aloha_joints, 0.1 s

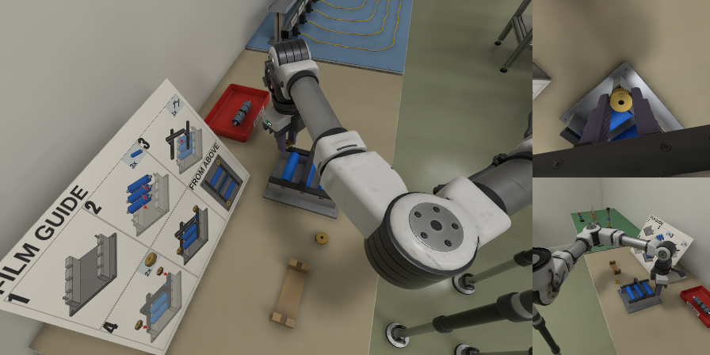R joints -54 92 87 110 87 92 153, 710 -7 69, 0 0 -100, -48 -88 0, 26. Torso joints 600. Base. Camera 590 429 576, 22 -52 -82, -94 -33 -4
[-0.946, 1.612, 1.517, 1.916, 1.510, 1.608, 2.665, 0.23, 0.600, 0.000, 0.000, 0.000]

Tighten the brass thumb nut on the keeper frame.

[-0.946, 1.610, 1.516, 1.918, 1.513, 1.608, 2.810, 0.00, 0.600, 0.000, 0.000, 0.000]
